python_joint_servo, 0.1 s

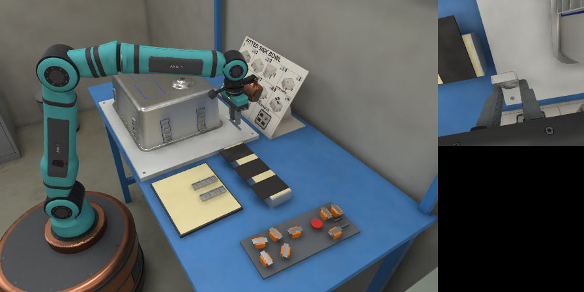R joints 35 10 88 1 79 -23, 644 -408 89, 6 -2 -100, 22 97 -1, 25. Base. Camera -126 -1105 794, 55 56 -63, 71 -70 0
arm.servo_j([0.615, 0.172, 1.539, 0.018, 1.371, -0.393])
arm.gripper.move(0.025)
base.move(0.000, 0.000, 0.000)

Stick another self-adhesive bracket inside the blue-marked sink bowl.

arm.servo_j([0.511, 0.262, 1.421, -0.031, 1.562, -0.280])
arm.gripper.move(0.001)
